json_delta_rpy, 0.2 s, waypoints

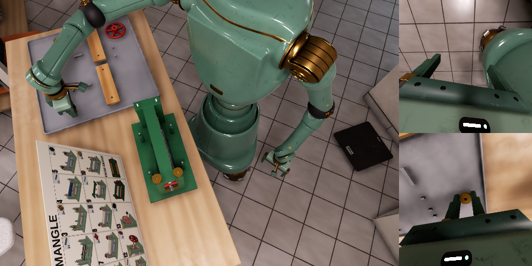R 559 -348 891, 0 0 -100, 47 88 0, 25. L 75 344 423, 1 1 -100, 0 -100 -1, 110. Base. Camera 645 316 1765, -32 -26 -91, -64 77 1

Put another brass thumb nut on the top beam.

{"right": {"position": {"x": 0.2, "y": -0.2, "z": 48.3}, "rotation": {"roll": 0.0, "pitch": -0.2, "yaw": 0.0}, "grip": 0.00}, "left": {"position": {"x": -0.3, "y": -0.5, "z": 0.4}, "rotation": {"roll": -0.3, "pitch": 0.6, "yaw": 0.0}}, "base": {"forward": -0.1, "left": -0.4, "turn_left": 0.1}}
